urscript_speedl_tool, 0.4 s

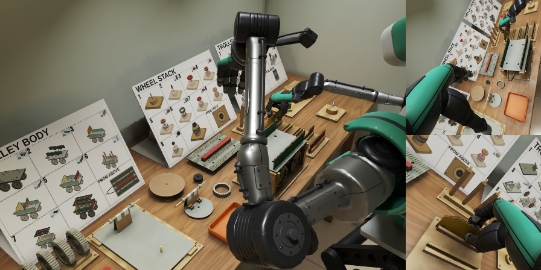R 281 760 1267, -11 99 9, -78 -14 61, 5, tips 15 37 124, 24 57 125, 6 57 125, -10 40 66, -21 39 59. L 91 399 732, 0 100 0, 13 0 -99, 96, tips 15 12 123, 21 -106 124, 4 -106 125, -13 -107 122, -28 -104 102. Base. Camera 812, 0 55 83, 100 -1 0

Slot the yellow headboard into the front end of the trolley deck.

speedl(in_tool([0.000, 0.004, -0.024, 0.00, 0.00, 0.00]), a=5) # right
rq_move(255) # right
set_thumb([0.000, 0.013, -0.004]) # right
set_index([0.000, -0.007, 0.000]) # right
set_middle([0.000, -0.003, -0.001]) # right
set_ring([0.000, 0.000, -0.003]) # right
set_little([-0.001, 0.000, -0.004]) # right
speedl(in_tool([0.000, 0.000, 0.000, 0.00, 0.00, 0.00]), a=5) # left
rq_move(0) # left
set_thumb([0.000, 0.000, 0.000]) # left
set_index([0.000, 0.000, 0.000]) # left
set_middle([0.000, 0.000, 0.000]) # left
set_ring([0.000, 0.000, 0.000]) # left
set_little([0.000, 0.000, 0.000]) # left
set_base([0.000, 0.000, 0.000])
